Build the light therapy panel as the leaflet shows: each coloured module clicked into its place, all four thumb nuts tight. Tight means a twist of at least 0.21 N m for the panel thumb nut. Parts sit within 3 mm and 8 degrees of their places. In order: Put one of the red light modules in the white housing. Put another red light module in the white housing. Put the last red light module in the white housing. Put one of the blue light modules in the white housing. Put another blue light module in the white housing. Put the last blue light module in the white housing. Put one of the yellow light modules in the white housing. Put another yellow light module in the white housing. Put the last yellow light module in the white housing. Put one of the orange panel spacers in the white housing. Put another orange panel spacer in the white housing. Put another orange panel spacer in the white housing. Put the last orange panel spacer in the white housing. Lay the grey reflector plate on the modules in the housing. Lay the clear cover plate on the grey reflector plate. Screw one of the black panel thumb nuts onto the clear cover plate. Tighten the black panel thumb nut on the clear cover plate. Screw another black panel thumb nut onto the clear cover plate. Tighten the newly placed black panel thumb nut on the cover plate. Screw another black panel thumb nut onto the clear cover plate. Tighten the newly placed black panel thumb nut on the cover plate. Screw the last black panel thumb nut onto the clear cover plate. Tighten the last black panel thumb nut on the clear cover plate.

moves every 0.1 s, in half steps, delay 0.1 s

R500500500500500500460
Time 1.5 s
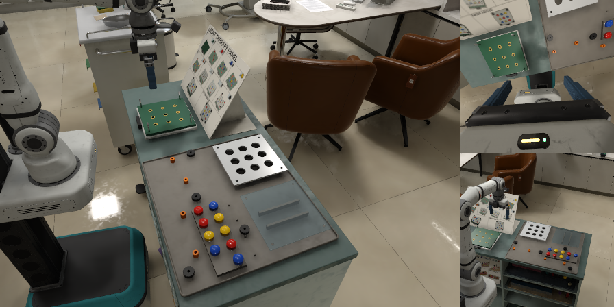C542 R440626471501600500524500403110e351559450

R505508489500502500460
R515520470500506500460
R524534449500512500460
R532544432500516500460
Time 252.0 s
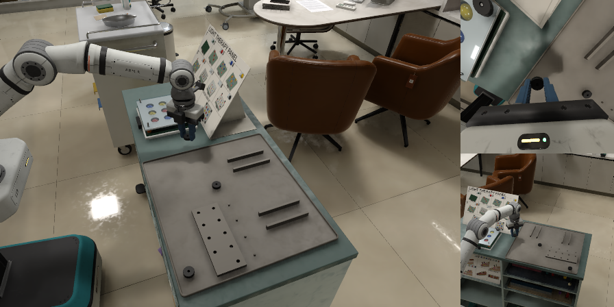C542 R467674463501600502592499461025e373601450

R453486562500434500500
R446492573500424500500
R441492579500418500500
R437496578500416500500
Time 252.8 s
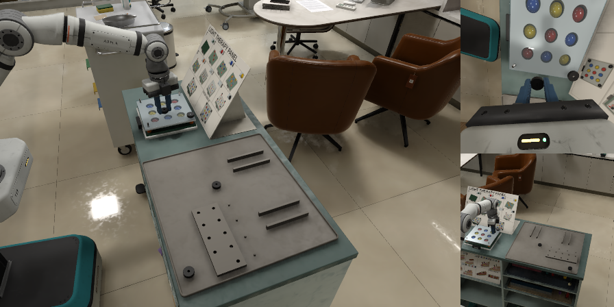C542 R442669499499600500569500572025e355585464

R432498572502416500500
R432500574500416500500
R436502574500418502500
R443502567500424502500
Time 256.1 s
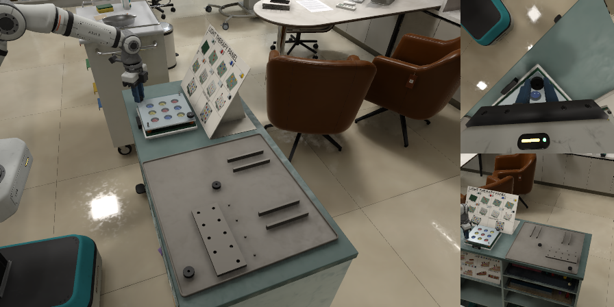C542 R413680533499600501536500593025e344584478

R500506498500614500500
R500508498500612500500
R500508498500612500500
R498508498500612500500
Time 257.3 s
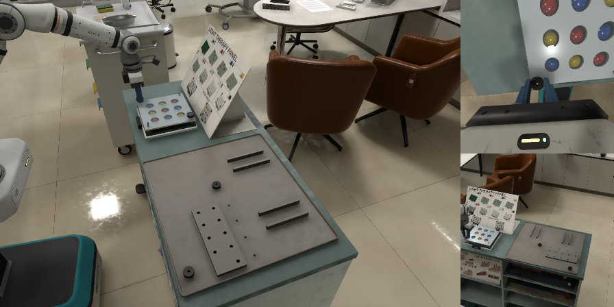C542 R410680526503600500515500401025e344583477

R494506501500612502500
R494506501502612502500
R496504500502612502500
R496504500502612502500
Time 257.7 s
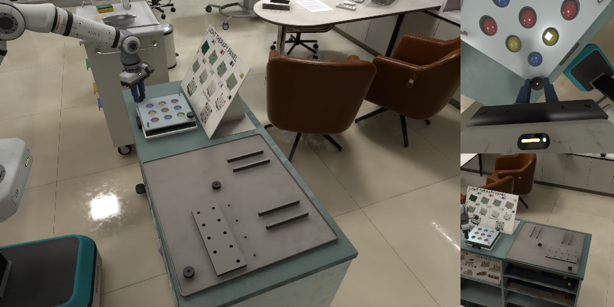C542 R407680527502600499445500416025e344583477

R496504500500612502500
R496504500500612502500
R496504500502612500500
R496506502500614500500
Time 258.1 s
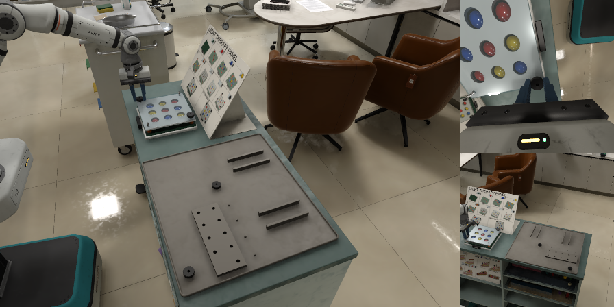C542 R406680531501600498401500485025e344583477

R496506502500614502500
R496506502500604502500
R498506502500566500500
hold
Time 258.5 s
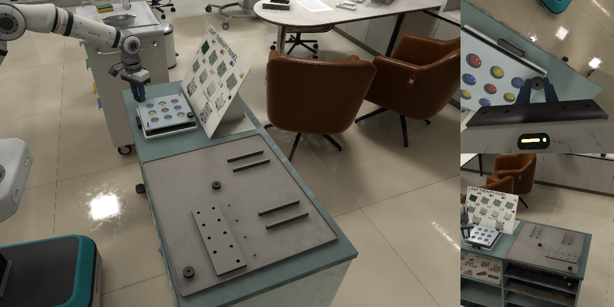C542 R408680533499600498419500558025e344584478

hold
hold
R498506502500500502515
R498506502500500500511
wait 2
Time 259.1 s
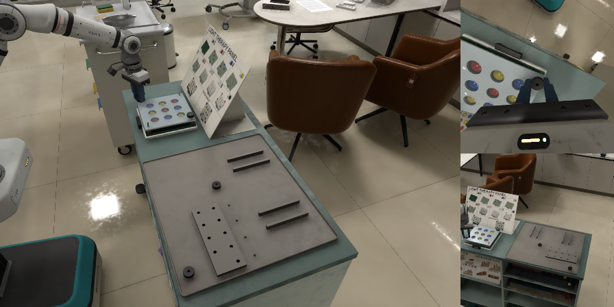C542 R408681533499600498421500562028e344584478

R500498498
hold
R500498500500476502500
R500500498500432502500
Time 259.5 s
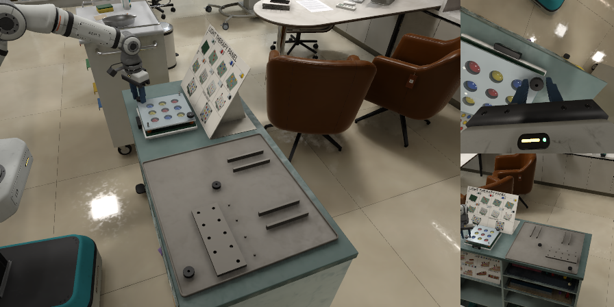C542 R408681534499600499421500562036e344584478

R500500498500400500500
R500498498502390500500
R500498500500388500500
R500498500500388500500
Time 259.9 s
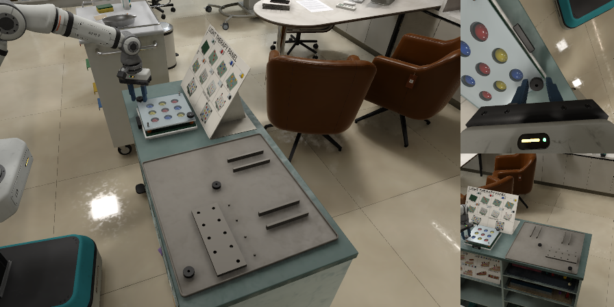C542 R406681531500600499400500491036e344583477

R498498502500390500500
R500498500500390500500
R500500500500388500500
R500500500500388500500
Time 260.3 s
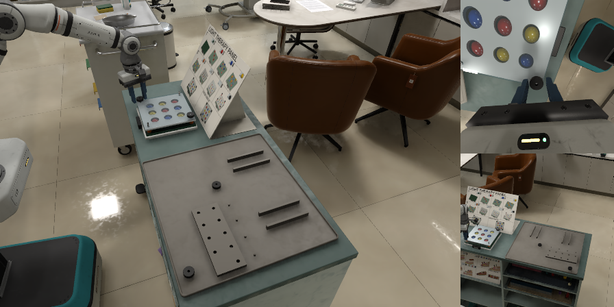C542 R406681528501600499432500427036e344583477

R500500500500390500500
R500498500500390500500
R500500500500388500500
R500500500500388500500
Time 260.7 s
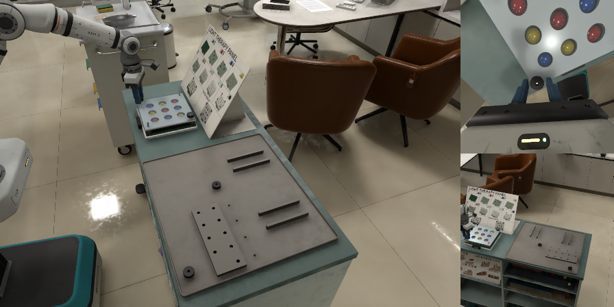C542 R409681526502600500509500400036e344583477

R500500500500390500500
R500498500500390500500
R500498500498388500500
R500500500498388500500
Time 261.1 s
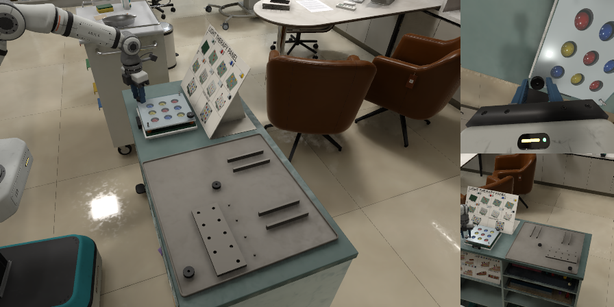C542 R412681526501600502580500440036e344583477

R500500500500390500500
R500500500502390500500
R500498500500390500500
R500498500500388500500
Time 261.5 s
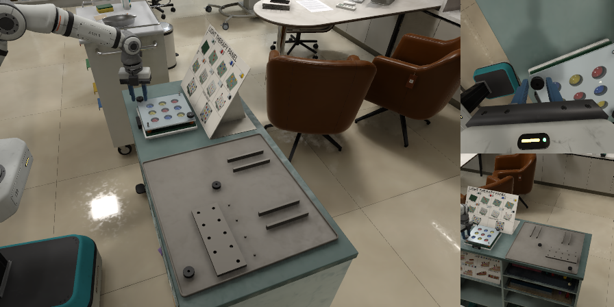C542 R414680529500600502598500519036e344583477

R500498500500388500500
R500498498500390500500
R500500500500390500500
R500500500500388500500
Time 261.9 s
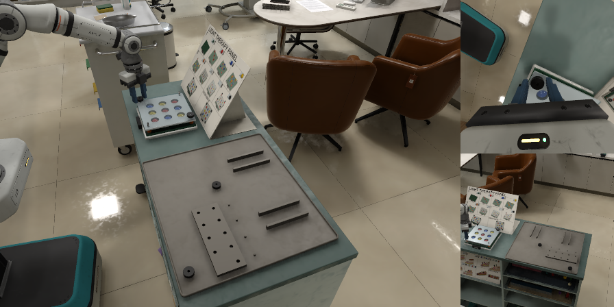C542 R414680532498600501551500586036e344584477

R498500500500414500500
R498498500500458500500
hold
hold
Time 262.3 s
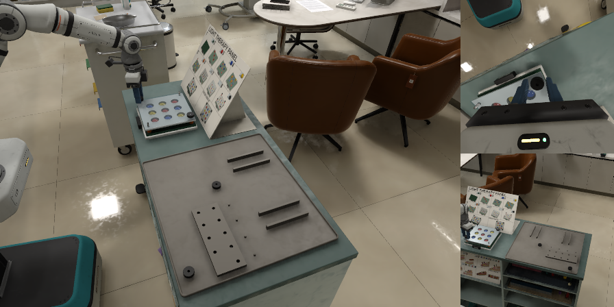C542 R411680534498600500494500600036e344584478

hold
R500500500502500500464
hold
hold
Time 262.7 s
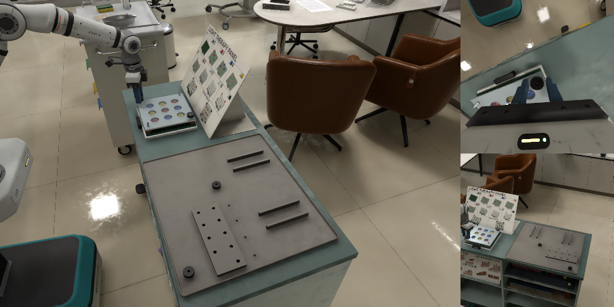C542 R411680534498600500493500600033e344584477

hold
hold
hold
R500500500500526500500
R500500498500570500500
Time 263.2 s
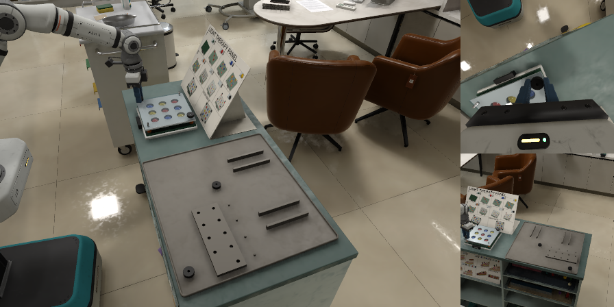C542 R412680534498600500496500600025e344584477

R498500498500600500500
R498500500498610500500
R498500500498612500500
R498500498500612500500
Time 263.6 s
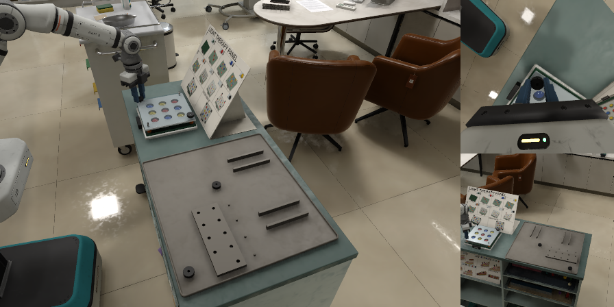C542 R414680532499600501556500583025e344583477

R498500498500610500500
R498500498500610500500
R498500498500612502500
R498500498500612500500
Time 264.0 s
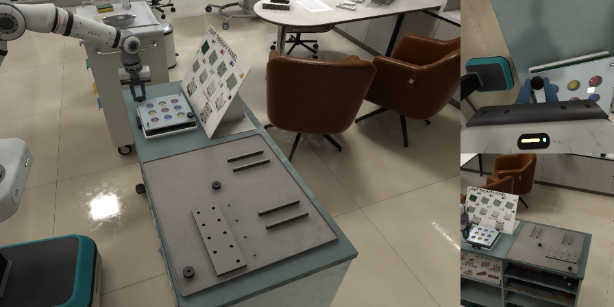C542 R414680529500600502599499515025e344583477

R498500498500612500500
R498500498500610502500
R498500498500610502500
R498500498500612502500
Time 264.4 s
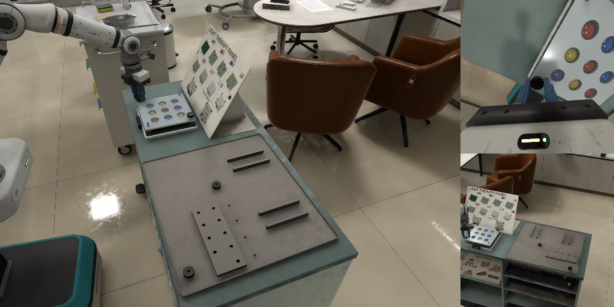C542 R413680526502600501577499436025e344583477

R498500500500612502500
R498500500500612500500
R498500500500610500500
R498500500500610500500
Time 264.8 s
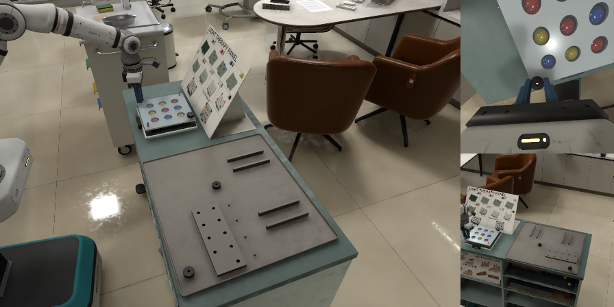C542 R409680526502600499493500400025e344583477

R498500500502612500500
R498500500502612500500
R500500500500610500500
R500500500500610500500
